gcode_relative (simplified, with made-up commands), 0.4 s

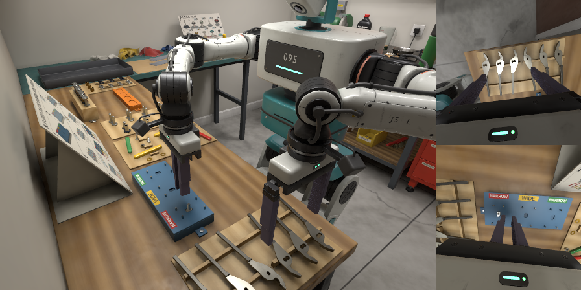R 535 40 80, 1 0 -100, -8 -100 0, 18. L 420 289 108, -1 0 -100, 100 0 -1, 128. Base. Camera 763 508 521, -50 -69 -53, -81 58 1

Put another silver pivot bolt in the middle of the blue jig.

T1 G91 G1 X-11.5 Y-77.3 Z3.0 A0.1 B-0.1 C-15.5 S18.0
